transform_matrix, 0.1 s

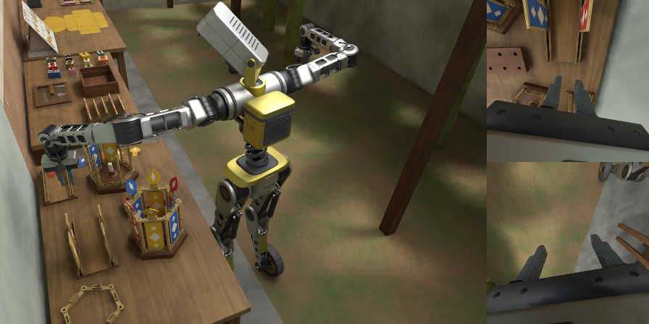R 282 -542 363, 0 0 -100, -23 97 0, 77. L 238 696 254, 0 -2 -100, 40 92 -2, 23. Base. Camera -952 873 1233, 59 -51 -63, -62 -78 5
right matrix: -0.972 -0.235 -0.001 0.282 -0.235 0.972 0.003 -0.542 0.001 0.003 -1.000 0.363; gripper: 0.077
left matrix: -0.916 0.402 -0.005 0.238 0.402 0.915 -0.024 0.696 -0.005 -0.024 -1.000 0.254; gripper: 0.023
base: 0.000 0.000 0.000

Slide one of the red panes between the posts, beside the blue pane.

right matrix: -0.972 -0.235 -0.001 0.283 -0.235 0.972 0.002 -0.542 0.001 0.003 -1.000 0.363
left matrix: -0.941 0.337 -0.006 0.199 0.337 0.941 -0.020 0.721 -0.001 -0.020 -1.000 0.254
